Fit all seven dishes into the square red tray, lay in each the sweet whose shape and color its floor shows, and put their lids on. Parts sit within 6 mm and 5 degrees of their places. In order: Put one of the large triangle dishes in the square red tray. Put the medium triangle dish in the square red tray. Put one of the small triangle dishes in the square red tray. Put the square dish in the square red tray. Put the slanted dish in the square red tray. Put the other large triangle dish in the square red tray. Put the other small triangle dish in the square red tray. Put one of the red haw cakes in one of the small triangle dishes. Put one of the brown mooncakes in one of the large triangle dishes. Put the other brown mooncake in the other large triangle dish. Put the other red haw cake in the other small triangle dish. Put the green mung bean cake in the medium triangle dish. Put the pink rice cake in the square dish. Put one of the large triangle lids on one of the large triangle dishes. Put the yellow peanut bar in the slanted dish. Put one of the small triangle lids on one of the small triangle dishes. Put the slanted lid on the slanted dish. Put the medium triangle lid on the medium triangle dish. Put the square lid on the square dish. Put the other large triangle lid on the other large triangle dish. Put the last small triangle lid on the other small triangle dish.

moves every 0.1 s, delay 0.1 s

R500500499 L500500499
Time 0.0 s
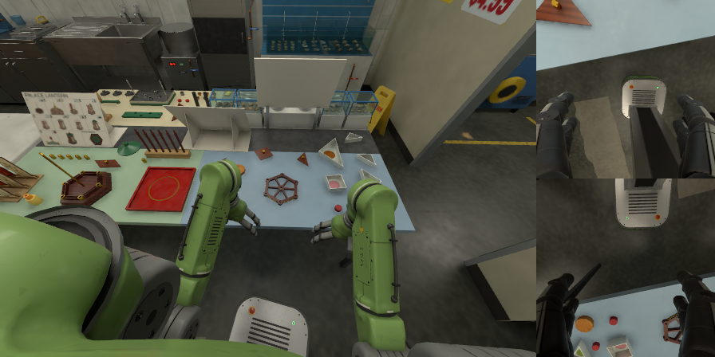C553 R555651304501600501403501523126t518426647i518574647m482574647r482426647e552617231 L475653318499600500597501477126t518574647i518426647m482426647r482574647e454616248

B502499501
B508496502
B515492504
L502500502 B523488507
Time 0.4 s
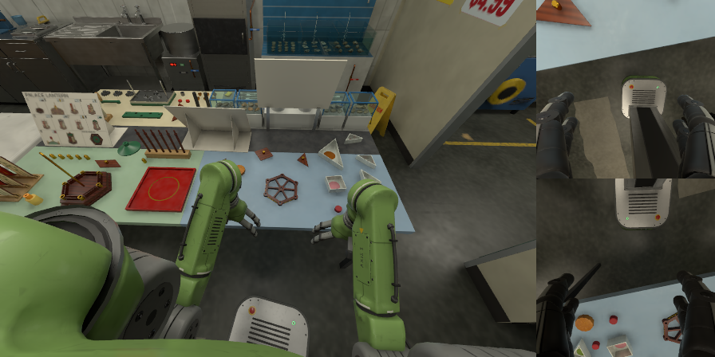C552 R556651305502600501403501523126t518426647i518574647m482574647r482426647e554617232 L475652318499600501597501476126t518574647i518426647m482426647r482574647e456616249

B531485509
B539482511
B545478512
B550476514
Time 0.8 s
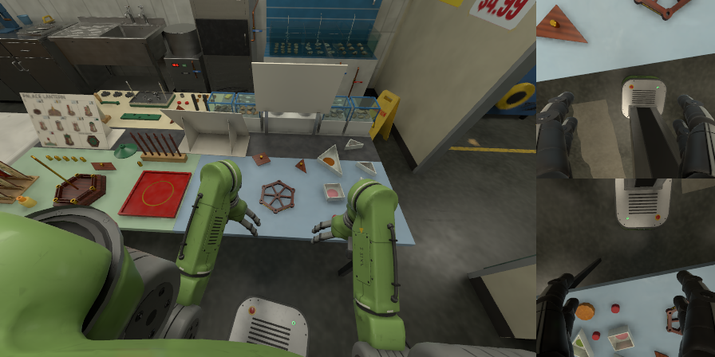C553 R555651304502600501403501523126t518426647i518574647m482574647r482426647e553617232 L475652318499600501597501476126t518574647i518426647m482426647r482574647e455616248

B554474515
B558472517
B561470518
B563470518
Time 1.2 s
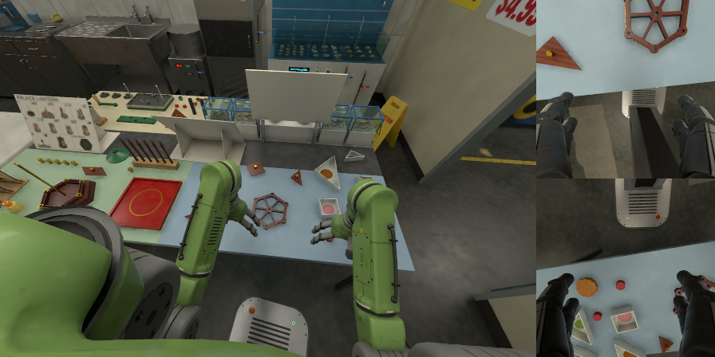C553 R555651304502600501403501523126t518426647i518574647m482574647r482426647e553617231 L475652318499600501597501476126t518574647i518426647m482426647r482574647e455616248

B564469518
R500500501 B563469518
B562470517
B560471517
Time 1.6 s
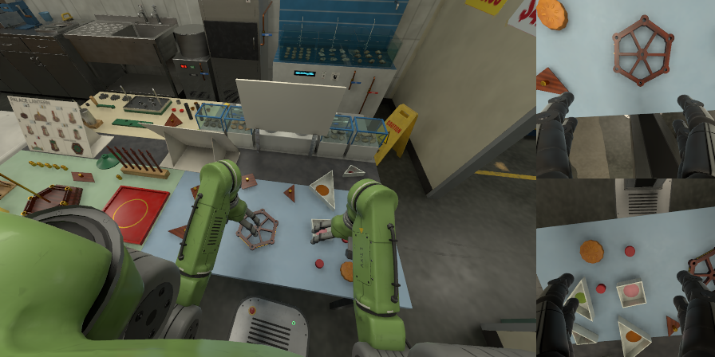C553 R555651304501600501403501523126t518426647i518574647m482574647r482426647e552617230 L475653318499600500597501477126t518574647i518426647m482426647r482574647e454616247

B557473516
B553475515
B547477513
B541479512
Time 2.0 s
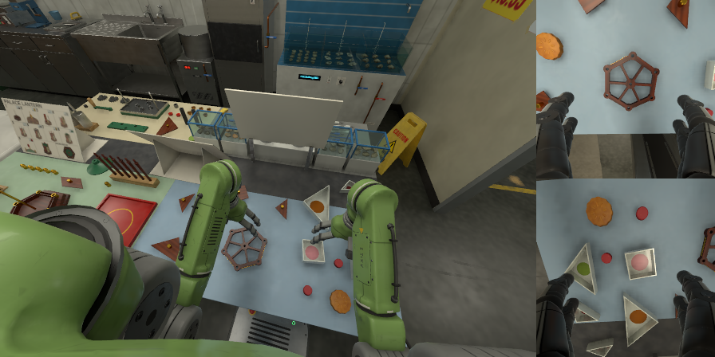C553 R555651304501600501403501523126t518426647i518574647m482574647r482426647e552617230 L475653317499600500597501477126t518574647i518426647m482426647r482574647e454615247

B535483510
B528486508
B520490506
B512494504
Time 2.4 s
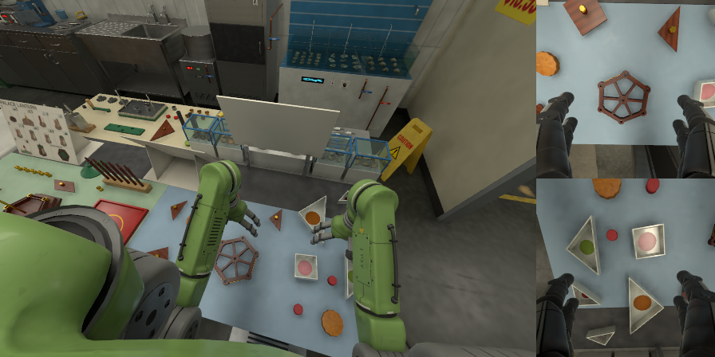C553 R555651303501600501403501523126t518426647i518574647m482574647r482426647e550617228 L475652317499600500597501477126t518574647i518426647m482426647r482574647e452615245

hold
hold
hold
hold
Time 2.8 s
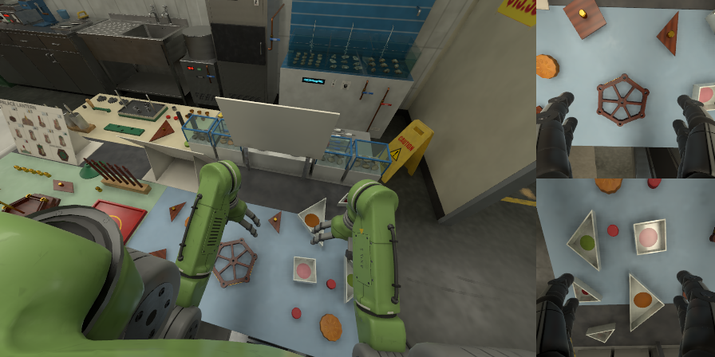C553 R555651304501600501403501523126t518426647i518574647m482574647r482426647e552617231 L475652318499600501597501476126t518574647i518426647m482426647r482574647e454616248

hold
hold
hold
hold
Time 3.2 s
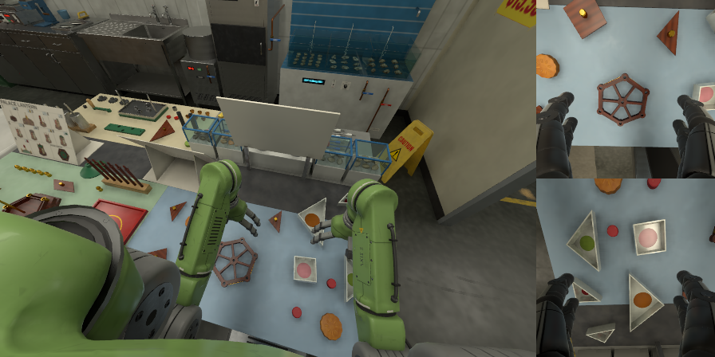C553 R555651304501600501403501523126t518426647i518574647m482574647r482426647e552617231 L475653318499600500597501477126t518574647i518426647m482426647r482574647e454616247

hold
L500500499t500499500i500501500m500501500r500499500
R500501498t500506500i500494500m500494500r500506500 L505501500t500494500i500506500m500506500r500494500
R502503497t500512500i500489500m500489500r500511500 L511503502t500488500i500512500m500512500r500488500
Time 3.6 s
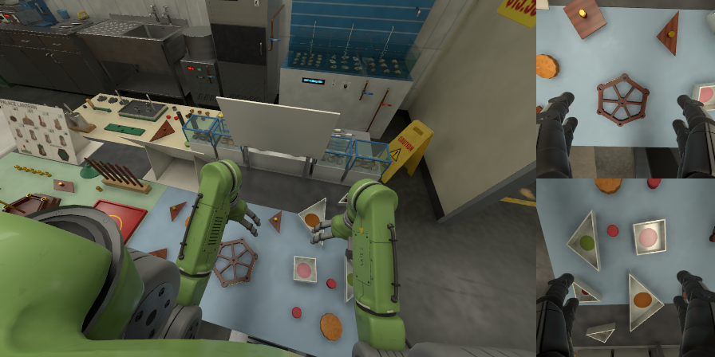C553 R555651304501600501403501523126t518426647i518574647m482574647r482426647e552617231 L475653318499600500597501477126t518573647i518427647m482427647r482573647e454616248

R504507496t500511500i500489500m500489500r500511500 L520506505t500489500i500512500m500512500r500488500
R506510495t500509499i500489499m500489499r500511499 L528509507t500491500i500511500m500511500r500489500
R507512494t500506500i500489500m500489500r500511500 L535511508t500494500i500511500m500511500r500489500
R508513493t500505500i500489500m500489500r500511500 L540512509t500495500i500511500m500511500r500489500
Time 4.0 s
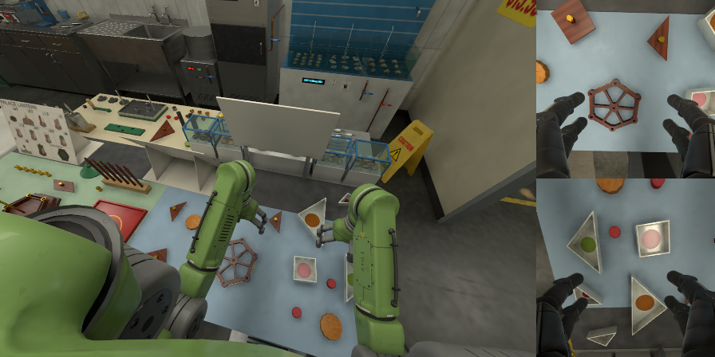C553 R557654303501600501403501523103t518440647i518559647m482559647r482441647e552619229 L485656321498600500597502476103t518560647i518441647m482441647r482559647e455618252

R508513492t500506500i500488500m500488500r500512500 L542513510t500495500i500511500m500511500r500489500e513509523
R508513492t500507500i500489500m500489500r500511500e499505496 L542513511t500493500i500511500m500511500r500489500e515505522
R507514492t500508500i500489500m500489500r500511500e499501496 L542513511t500492500i500511500m500511500r500489500e517503521
R508513492t500508500i500488500m500488500r500512500 L542512511t500491500i500512500m500512500r500488500
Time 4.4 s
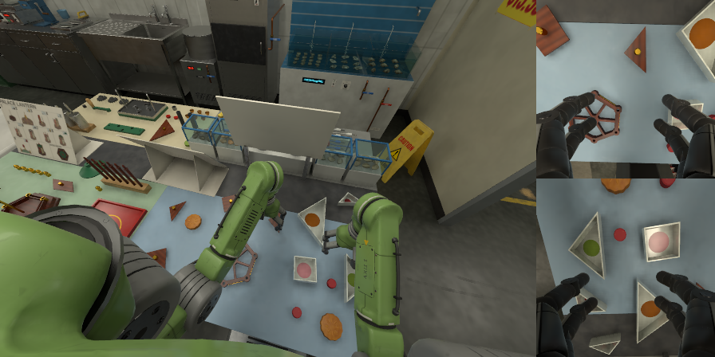C553 R561660299501600500403501523079t518449647i518544647m482544647r482456647e551622226 L504661326498600500597502476079t518551647i518456647m482456647r482544647e463620264

R508514491t500508500i500488500m500488500r500512500 L542512510t500491500i500512500m500512500r500488500
R507513492t500509500i500488500m500488500r500512500 L542513510t500491500i500512500m500512500r500488500
R507513492t500509500i500488500m500488500r500512500 L541513510t500492500i500512500m500512500r500488500
R508513492t500511500i500488500m500488500r500512500 L541513511t500490500i500512500m500512500r500488500
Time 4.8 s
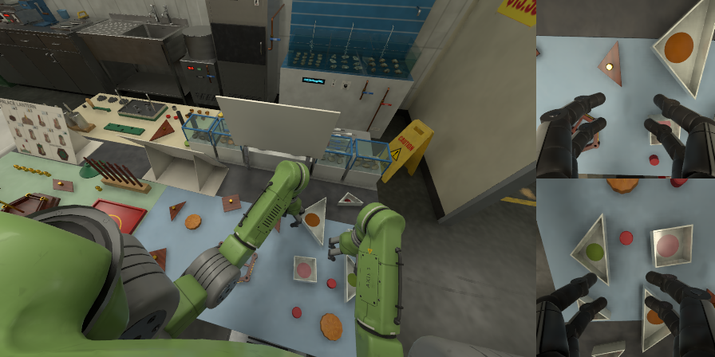C553 R564666296501600501403501523055t518460647i518530647m482530647r482470647e550625222 L522667330498600500597502476055t518540647i518470647m482470647r482530647e472623274

R507513492t500512500i500489500m500489500r500511500 L541513511t500488500i500511500m500511500r500489500
R507513492t500512500i500494500m500494500r500506500e498503496 L541513511t500488500i500506500m500506500r500494500e526499517
R507513492t500512500i500496500m500496500r500504500 L540513510t500487500i500504500m500504500r500496500
R507514492t500503499i500494498m500494498r500506498 L541513510t500496499i500506498m500506498r500494498
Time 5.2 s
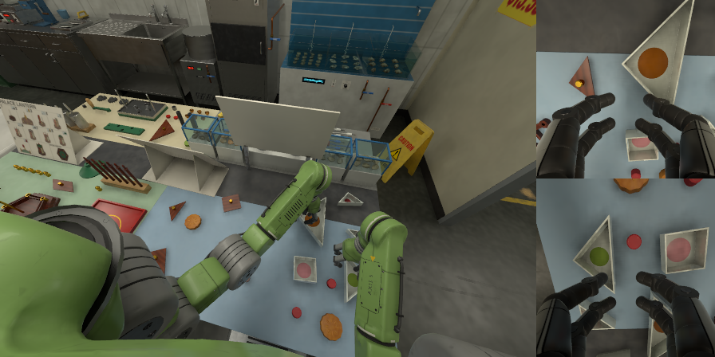C553 R567672293501600501403501523031t518474647i518521647m482521647r482479647e549627219 L539673335498600500597502476031t518526647i518479647m482479647r482521647e484622282

R507513492t500512496i500479492m500479492r500521492 L541513510t500487495i500521492m500521492r500479492
R507513492t500504500i500499500m500499500r500501500 L540513511t500496500i500501500m500501500r500499500
R506511493t500508498i500492497m500492497r500508497 L537511510t500491498i500508497m500508497r500492497
R506510494t500515495i500485493m500485493r500515493 L532509508t500502503i500489504m500489504r500511504
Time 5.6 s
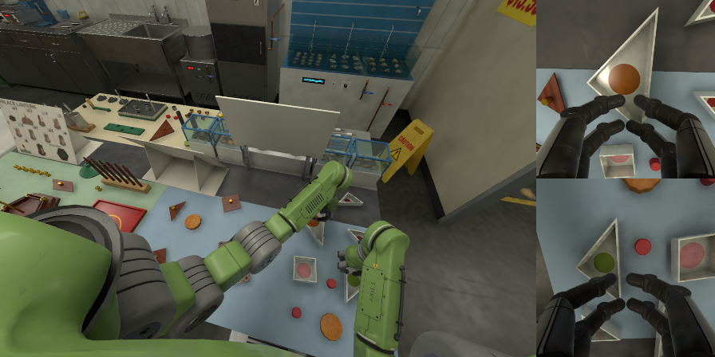C553 R570677290501600501403501523014t518482645i518512644m482512644r482488644e547630217 L556678340497600500597502476013t518517645i518488644m482488644r482512644e497619289

R503506495t500499501i500507502m500507502r500493502 L523507505t500502501
R501503496 L514505503
L506502501
R499500499 Li500499500m500499500r500501500
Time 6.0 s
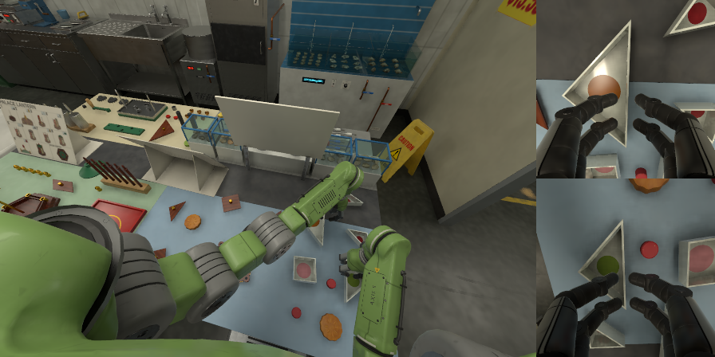C553 R571679289501600501403501523018t518482646i518516646m482516646r482484646e546630216 L563681341498600500597502476022t518519646i518481647m482481647r482519647e502616292

L498499500
hold
hold
hold
R498499499
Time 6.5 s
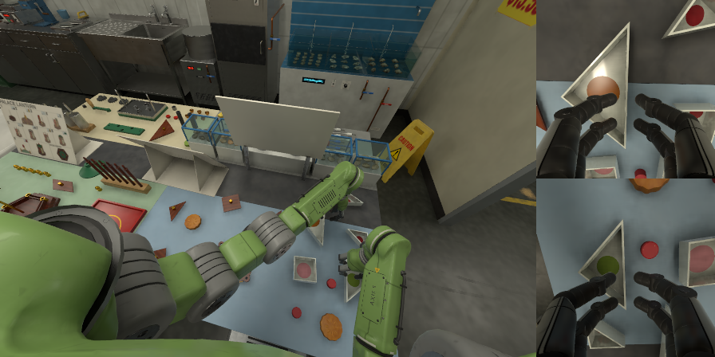C553 R572679289501600501403501523021t518481646i518518646m482518646r482482646e546630216 L563681341499600500597501477022t518519646i518481647m482481647r482519647e502616292

L498499499
hold
hold
hold
R499502499 L499502500
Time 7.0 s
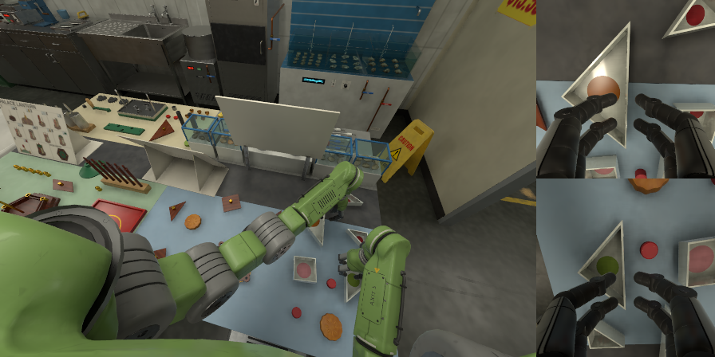C553 R571679289501600501403501523021t518481646i518518646m482518646r482482646e546630216 L563681341499600500597501477022t518519646i518481647m482481647r482519647e502616292

R500505499 L500506500
R500510499 L500510499
R500514499 L499514499
R500516499e499512499 L499516500e500502500
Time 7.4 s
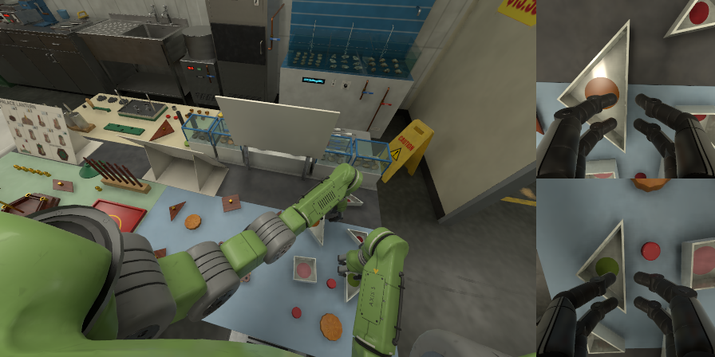C553 R572683289501600501403501523021t518481646i518518646m482518646r482482646e546632216 L563685342499600500597501476022t518519646i518481647m482481647r482519647e502617292

R499517499 L499517500
R500517499 L500516499
R500516499 L500515500501500499500
R500513499501500499500 L499512499
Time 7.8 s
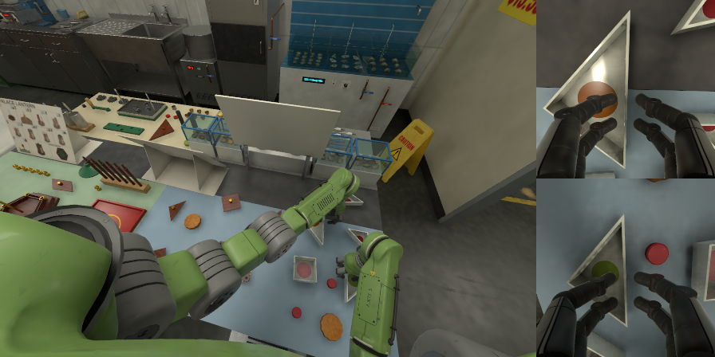C553 R572690289501600501403501523021t518481646i518518646m482518646r482482646e546635215 L564691342499600501597501476022t518519646i518481647m482481647r482519647e503617293

R499509499 L499508499
hold
hold
hold
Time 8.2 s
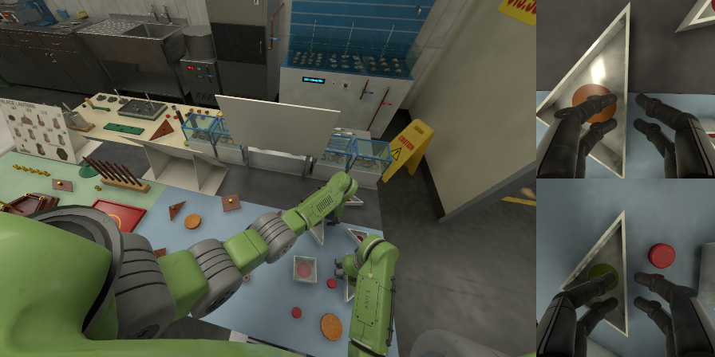C553 R572692289502600501403502523021t518481646i518518646m482518646r482482646e546635215 L564694342499600501597501477022t518519646i518481647m482481647r482519647e503618293

Rt500505500i500496500m500496500r500504500 Lt500495500i500505500m500505500r500495500
hold
Ri500496500m500496500r500504500 Li500505500m500505500r500495500
Rt500505500i500496500m500496500r500504500 Lt500495500i500505500m500505500r500495500
Ri500496500m500496500r500504500 Li500505500m500505500r500495500
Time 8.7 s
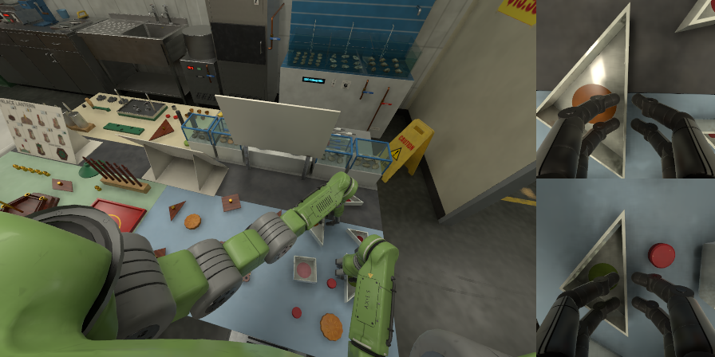C553 R572692289502600501403502523013t518486646i518515646m482515646r482485646e546635215 L564694342499600501597501476012t518514646i518486647m482486647r482514647e503618293

Rt500504500i500496500m500496500r500504500 Lt500495500i500505500m500505500r500495500
Rt500505500i500496500m500496500r500504500 Lt500495500i500505500m500505500r500495500
Ri500496500m500496500r500504500 Lt500495500i500505500m500505500r500495500
Rt500505500i500496500m500496500r500504500 Lt500495500i500505500m500505500r500495500
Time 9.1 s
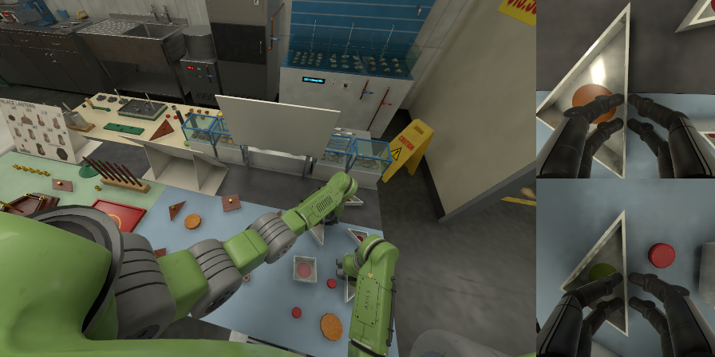C553 R572692289502600501403502523003t518491647i518510646m482510646r482490646e546635215 L564694342499600501597501476002t518509647i518491647m482491647r482509647e503618293

Rt500499500i500495500m500495500r500504500 Lt500494497i500510495m500510495r500490495
Ri500501500m500501500r500505500 Lt500482490i500527484m500527484r500474484
Rt500513494i500483492m500483492r500516492 Lt500472481i500540469m500540469r500461470
Rt500525486i500468479m500468479r500532479 Lt500470479i500541467m500541467r500459467
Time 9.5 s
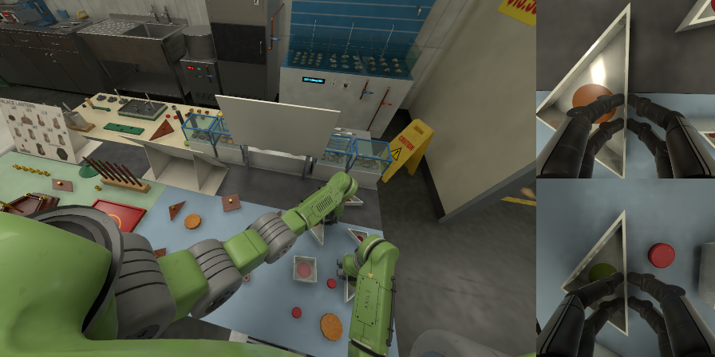C553 R572692289502600501403502523002t518491647i518509647m482509647r482492647e546635215 L564694342499600501597501476000t518507646i518493646m482493646r482507646e503618293

Rt500532478i500458466m500457466r500541466
Rt500530479i500458467m500458467r500540468 Lr500460469
R499499499t500529480i500459468m500459468 Lt500472480
Rr500539469
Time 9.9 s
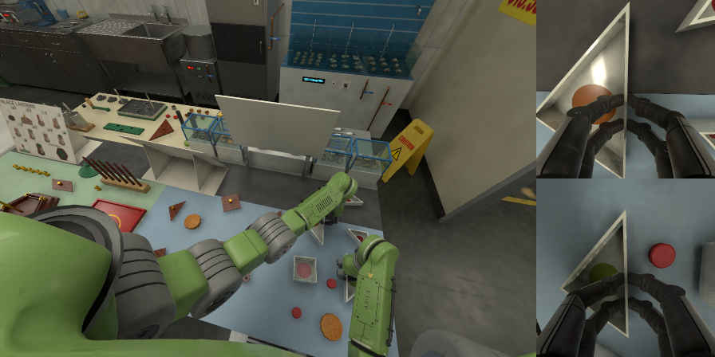C553 R572692289502600501403502523000t518495645i518507646m482507646r482495645e545635215 L564694342499600501597501476000t518506645i518493646m482494646r482506646e503618293

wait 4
L499498499
hold
hold
hold
R499495500e500494501 L499495499e501492501
R499490500 L499490499
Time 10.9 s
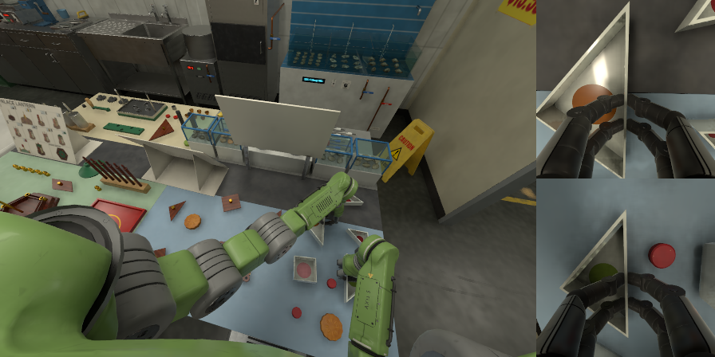C553 R572693289502600501403502523000t518495645i518507646m482507646r482495645e545635215 L564694342499600501597501476000t518506645i518493646m482493646r482506646e503618293

R498484501 L499483499
R497479501 L498479499
R497475502 L499475500
R498477501499499501500 L499475500
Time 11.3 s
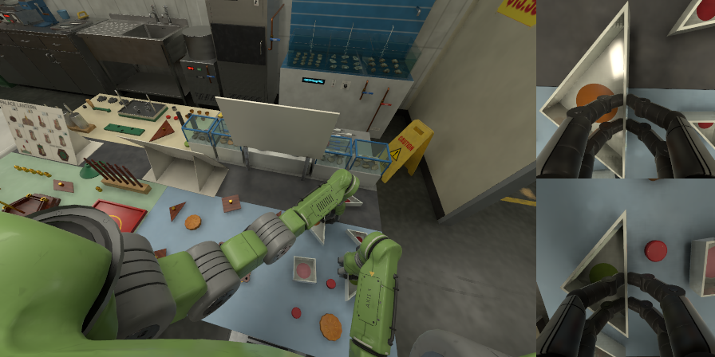C553 R572686290502600502403502523000t518495645i518507646m482507646r482495645e546634215 L564687342500600501597501476000t518506645i518493646m482493646r482506645e502617292

R499482501 L499480499
R499488500 L499486499499500501500
R499493500 L499493499
L499496499
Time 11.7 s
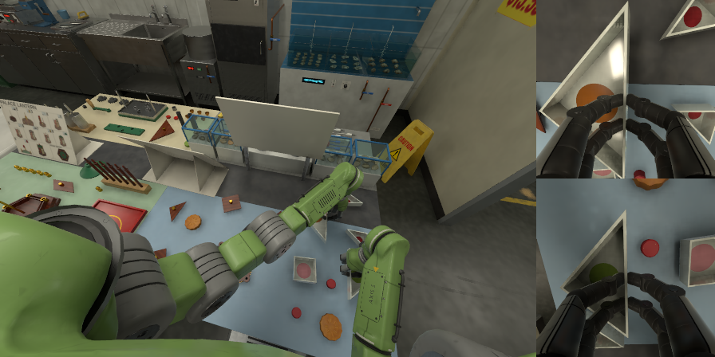C553 R572680290501600501403501523000t518495645i518507646m482507646r482495645e546632217 L564681342499600500597501477000t518506645i518493646m482493646r482506645e502615292

hold
R498499499
hold
R499499499500501499500 L496498499501498500500
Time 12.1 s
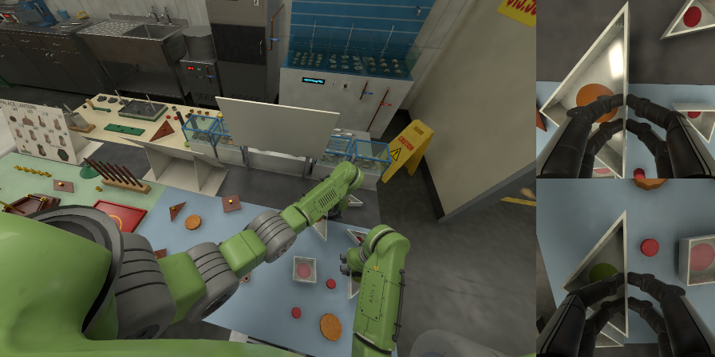C553 R572680290501600501403501522000t518495645i518507646m482507646r482495645e547632217 L564681342499600500597501477000t518506645i518493646m482493646r482506645e502615292

R499498500500503499500 L494498499501495500500
R499497502500504500500 L490497499500492500500
R500496503500506500500 L487497499500489501500
R500496504500507500500 L485496498500486501500
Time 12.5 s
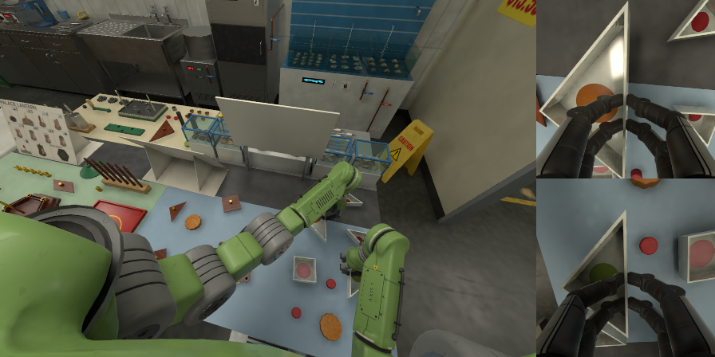C553 R572680291501600501404501528000t518495645i518507646m482507646r482495645e547632218 L560681342499600501599501487000t518506645i518493646m482493646r482506645e500617291

R499495504500508500500r500539470 L483496498500484500500
R499495504500508500500 L482495498500484500500
R500495504500508499500 L482495498500484500500
R500496504500508499500 L482495498500484501500
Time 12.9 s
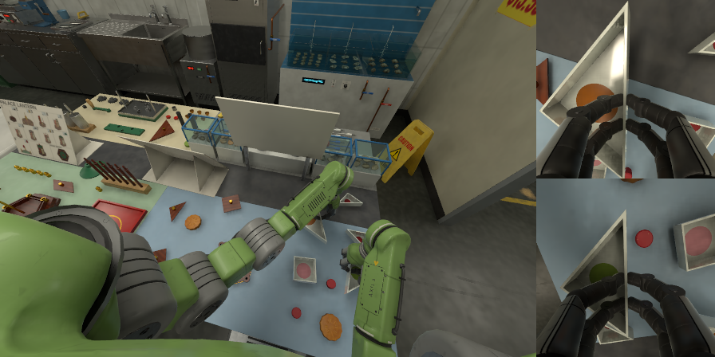C553 R573678293502600500408501539000t518495645i518507646m482507646r482495645e548632220 L554679341499600501599500510000t518505645i518493646m482493646r482506645e494620289

R499496505500508500500 L483495499500484501500
R500495505500508500500 L483496499500484501500t500473482
R500495505500508500500 L483495498499484500500
R499495504500508500500 L482495498499484500500
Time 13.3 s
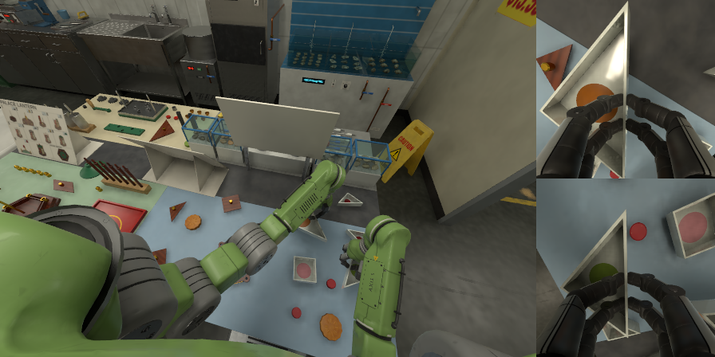C553 R573677296501600500413501550000t518495645i518507646m482507645r482495645e549633223 L546678341499600500594501533000t518506645i518493646m482493646r482506645e490622287

R499495504500508499500 L482495498500483501500
R500495505500508499500 L483496497500483501500
R500495505501508500500 L483495498500484501500
R500495505501509500500 L483495498500484500500
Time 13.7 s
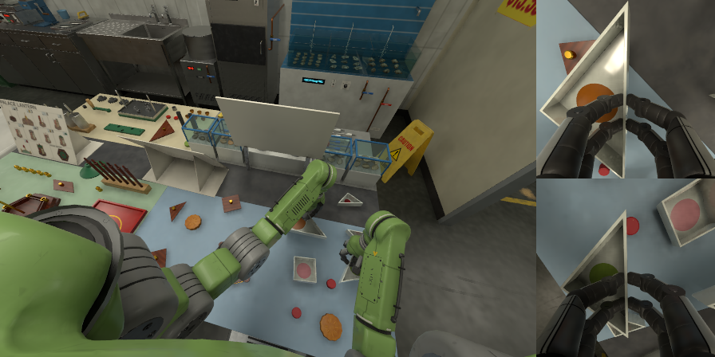C553 R574675298502600500420501560000t518495645i518507646m482507645r482495645e550633225 L539676341499600500583501555000t518506645i518493646m482493646r482506645e485625284

R500495504500509500500 L482495498500484500500
R500496504500508500500 L482496498499484501500
R500495504500508500500 L483495499499484501500
R500495505500508500500 L483495499500484501500
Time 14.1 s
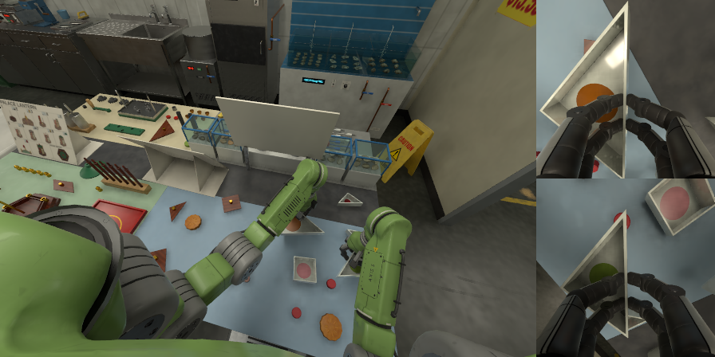C553 R574674300502600500428501569000t518495645i518507646m482507645r482495645e551633228 L532675340499600500568501573000t518506645i518493646m482493646r482506645e481626282

R500495505500508499500 L483495498500484500500
R500495504500508500500 L483496498500484500500
R500495504500508500500 L483496498500484500500
R501495505500508500500 L483495498500483501500
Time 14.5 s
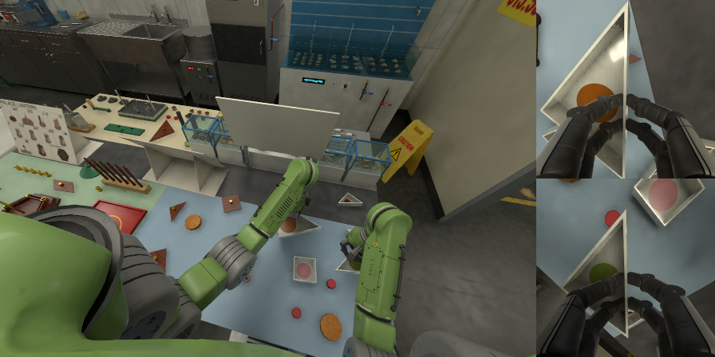C553 R575672303502600500437501577000t518495645i518507646m482507645r482495645e552633230 L525673340500600500549500587000t518506645i518493646m482493646r482506645e477628280

R500496505500508500500e502496505 L483495499499484501500
R500496504500508499500e501495504 L485496498499486500500
R500496503500507499500t500529480i500458467r500538471 L487496498500488500500
R499497502500505500500 L490498498500490501500
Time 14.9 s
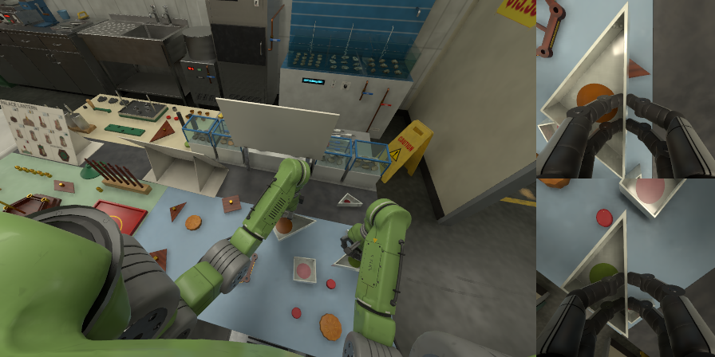C553 R576672305503600500446502584000t518495645i518507646m482507645r482494645e552632232 L518673339500600500529500596000t518506645i518493646m482493646r482506645e474629278

R499497501 L494497499500494501500
R500498500500501500500 L497498499499497500500i500542467m500541467
hold
L499499499
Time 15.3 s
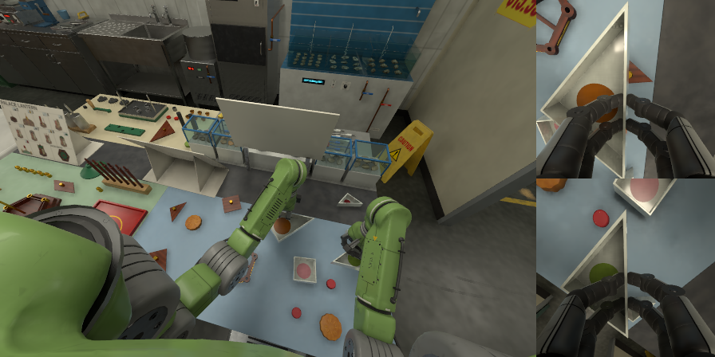C553 R576671305502600500448502585000t518495645i518507646m482507645r482494645e553632233 L517672339500600499523501597000t518506645i518493646m482493646r482506645e473629278

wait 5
L500499499
hold
hold
L499499498
B500501500
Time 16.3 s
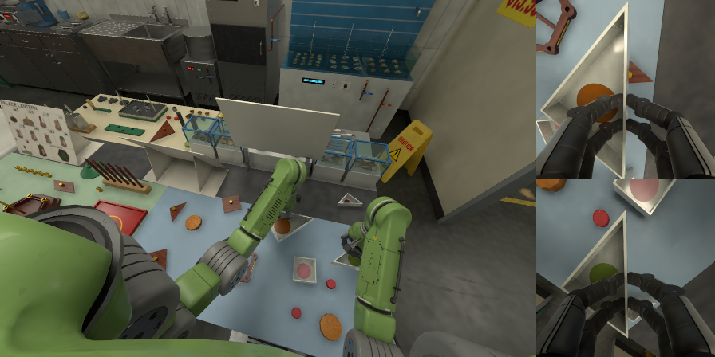C553 R576671305502600500448502585000t518495645i518507646m482507645r482494645e553632233 L517673339499600499523501597000t518506645i518493646m482493646r482506645e473629278

L499499499 B499505500
B498510500
B497516500
B496521500
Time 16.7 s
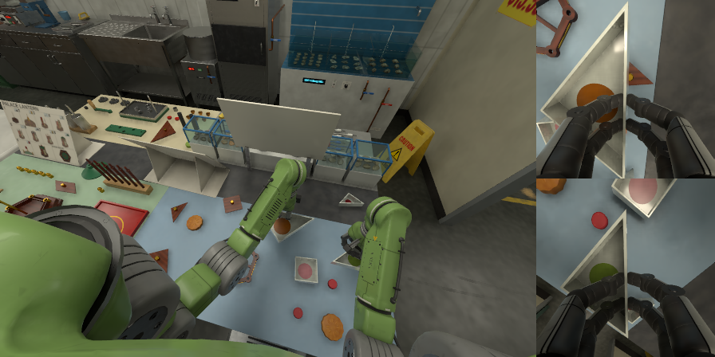C553 R575671305502600500448501585000t518495645i518507646m482507645r482494645e551632233 L516673339499600499523501597000t518506645i518493646m482493646r482506645e472629278

B495526500
B494531500
B493536500
B492541500
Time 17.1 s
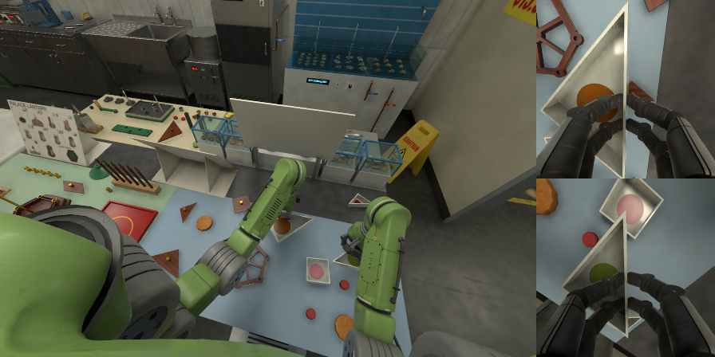C553 R575671305502600500448501585000t518495645i518507646m482507645r482494645e552632233 L516673339499600499523501597000t518506645i518493646m482493646r482506645e472629278

B492545500
B491550500
B490553501
B489557501
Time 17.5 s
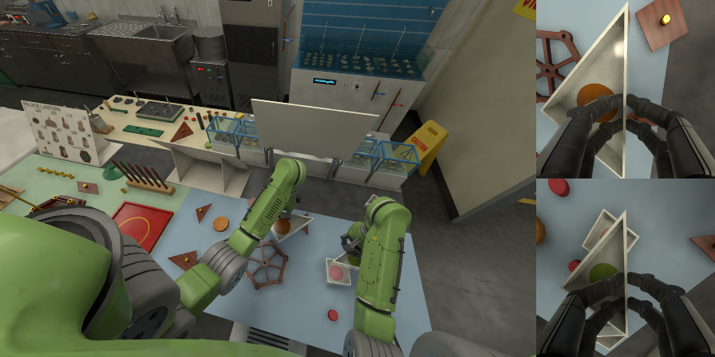C553 R575671305502600499448501585000t518495645i518507646m482507645r482494645e552632233 L516673339499600499523501597000t518506645i518493646m482493646r482506645e472629278

B489560500
B488563500
B488565500
B487567500
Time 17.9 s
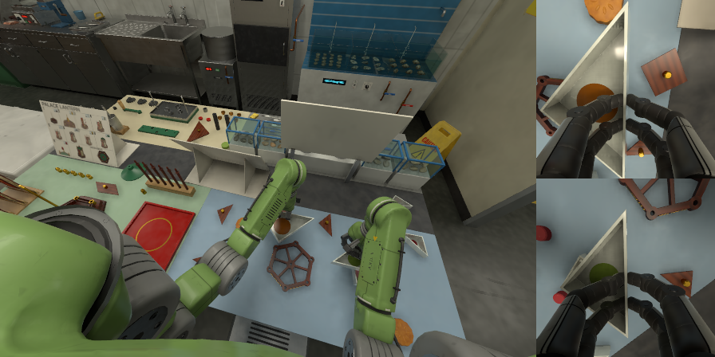C553 R576671305502600500448501585000t518495645i518507646m482507645r482494645e552632233 L516673339499600499523501597000t518506645i518493646m482493646r482506645e473629278

B487570500
B487571500
B487572500
B486572501
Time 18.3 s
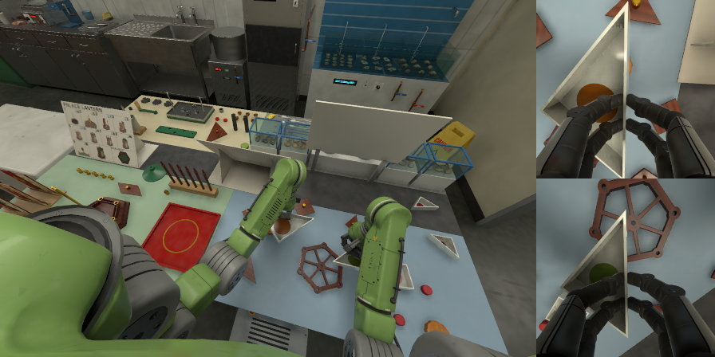C553 R576671305502600500448501585000t518495645i518507646m482507645r482494645e553632233 L517673339499600499523501597000t518506645i518493646m482493646r482506645e473629278

Rt500530479r500538472 B486572501
B487572500
B487571500
B487570500
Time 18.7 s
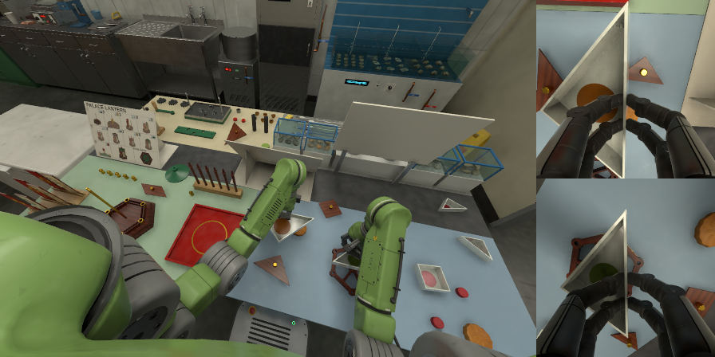C553 R576671305502600500448502585000t518495645i518507646m482507645r482494645e553632233 L517673339500600499523501597000t518506645i518493646m482493646r482506645e473629278

B487568500
B487566500
Lt500474483i500542466r500461471 B488564501
B489562500
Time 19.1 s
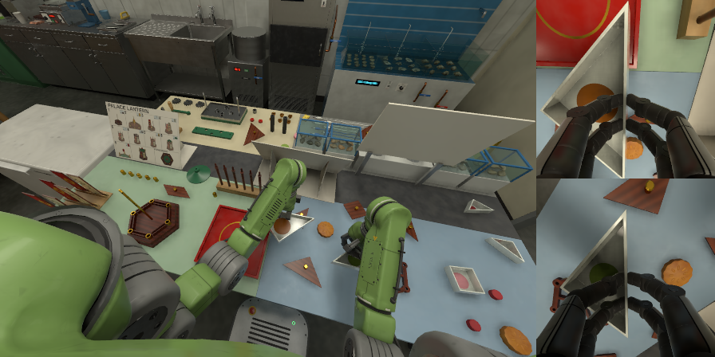C553 R576671305502600499448502585000t518495645i518507646m482507645r482494645e556632233 L517673339500600499523501597000t518506645i518493646m482493646r482506645e477629277

B489559500
B489555500
B490550501
B491547500
